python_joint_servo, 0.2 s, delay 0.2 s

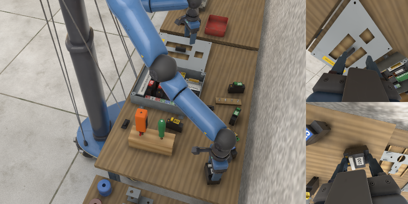R joints 48 39 35 0 -74 -49, 449 -622 59, 0 0 -100, 2 -100 0, 63. L joints -16 2 101 0 -104 32, 436 117 123, 0 0 -100, 29 -96 0, 60. Torso joints 845. Base. Camera 189 -1118 1102, 2 63 -78, 100 -4 0
right.servo_j([0.834, 0.672, 0.610, 0.001, -1.285, -0.856])
right.gripper.move(0.063)
left.servo_j([-0.271, 0.039, 1.770, 0.000, -1.807, 0.565])
left.gripper.move(0.060)
torso.move(0.845)
base.move(0.000, 0.000, 0.000)

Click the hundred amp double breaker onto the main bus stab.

right.servo_j([0.832, 0.677, 0.594, -0.004, -1.270, -0.853])
right.gripper.move(0.004)
left.servo_j([-0.271, 0.040, 1.768, 0.000, -1.807, 0.565])
